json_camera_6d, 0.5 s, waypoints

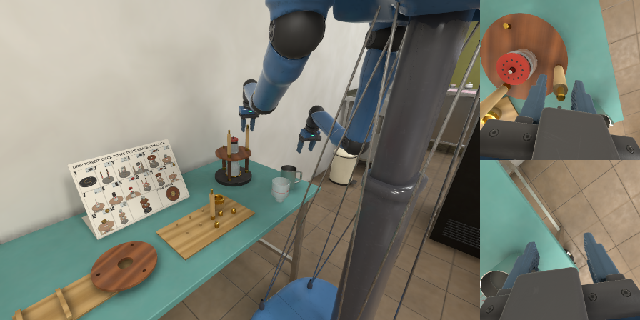R 357 -59 1354, -10 78 62, 93 -14 33, 65. L 40 -165 1301, -6 82 57, 96 -11 25, 37. Base. Camera 662, 1 -91 -41
{"right": {"position": [0.357, -0.059, 1.354], "rotation": [-0.346, -0.609, 0.713, 0.933, -0.142, 0.332], "gripper": 0.065}, "left": {"position": [0.040, -0.165, 1.301], "rotation": [-0.267, -0.564, 0.781, 0.962, -0.106, 0.252], "gripper": 0.037}, "base": [0.000, 0.000, 0.000]}

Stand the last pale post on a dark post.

{"right": {"position": [0.357, -0.059, 1.354], "rotation": [-0.346, -0.610, 0.713, 0.933, -0.142, 0.332], "gripper": 0.065}, "left": {"position": [0.036, -0.186, 1.232], "rotation": [-0.312, -0.596, 0.740, 0.946, -0.125, 0.299], "gripper": 0.044}, "base": [0.000, 0.000, 0.000]}
